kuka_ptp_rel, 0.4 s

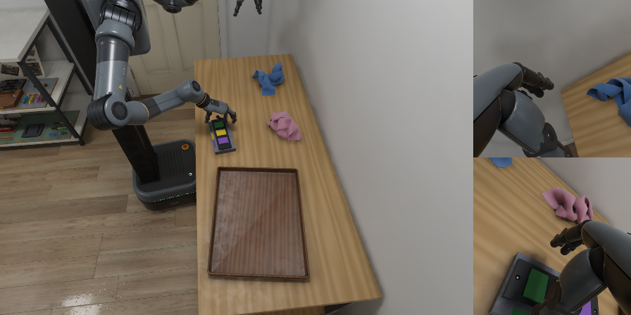R joints -27 67 -36 131 -14 -52 83, 345 -278 68, 1 0 -100, 98 -17 1, 96, tips 17 -13 122, 29 106 123, 6 107 124, -13 40 67. L joints 32 32 -26 116 22 -97 43, 589 146 311, 0 0 -100, -100 0 0, 96, tips 17 13 122, 29 -106 123, 6 -107 125, -18 -107 121. Torso joints 767. Base. Camera 209 -1118 953, 14 57 -81, 97 -25 -1

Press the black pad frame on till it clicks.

R: PTP_REL {A1 1.53, A2 -6.90, A3 -3.95, A4 0.63, A5 -4.93, A6 -7.95, A7 1.12}
L: PTP_REL {A1 0.05, A2 -0.01, A3 -0.02, A4 -0.10, A5 0.02, A6 0.03, A7 -0.01}
